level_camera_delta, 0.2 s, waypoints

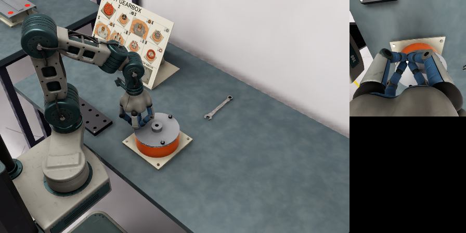R -131 1013 943, 0 100 0, 100 0 -4, 10, tips 0 -15 156, 13 0 155, 0 14 156, -15 0 156. Base. Camera 1966, 0 72 69, 100 0 0

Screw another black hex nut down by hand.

R499501499500561500490t500504498i490501495m500488494r504501498 B500500500
